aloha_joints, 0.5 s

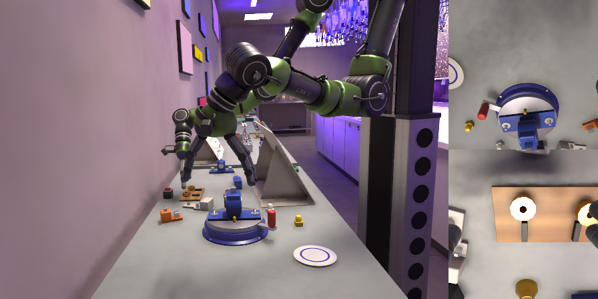R joints 12 25 52 41 -80 82, 608 -258 75, 0 0 -100, -20 -98 0, 112, tips 0 -65 146, 12 64 147, -12 64 147. L joints 16 16 93 28 -80 136, 600 319 233, 0 0 -100, 86 -50 0, 126, tips 0 75 145, 12 -74 147, -12 -74 147. Torso joints 842. Base. Camera 743 989 415, -23 -96 -18, -97 24 -4
[0.286, 0.278, 1.622, 0.494, -1.398, 2.368, 1.00, 0.000, 0.075, 0.145, 0.012, -0.074, 0.147, -0.012, -0.074, 0.147, 0.204, 0.444, 0.907, 0.707, -1.400, 1.428, 0.89, 0.000, -0.065, 0.146, 0.012, 0.064, 0.147, -0.012, 0.064, 0.147, 0.842, 0.000, 0.000, 0.000]

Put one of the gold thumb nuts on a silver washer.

[0.286, 0.278, 1.622, 0.494, -1.398, 2.368, 1.00, 0.000, 0.075, 0.145, 0.012, -0.074, 0.147, -0.012, -0.074, 0.147, 0.206, 0.453, 0.861, 0.721, -1.368, 1.405, 0.58, 0.000, -0.044, 0.146, 0.012, 0.041, 0.146, -0.012, 0.042, 0.146, 0.842, 0.000, 0.000, 0.000]
